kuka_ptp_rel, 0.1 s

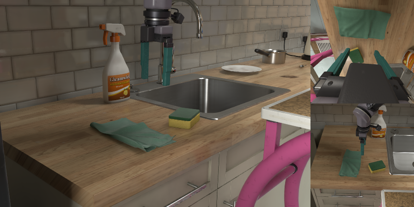R joints -33 28 18 111 -29 48 -35, 585 289 1052, 4 0 -100, 99 -10 4, 78. Camera -56 944 1236, 67 -69 -27, -72 -70 0

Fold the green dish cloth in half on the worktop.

; hold
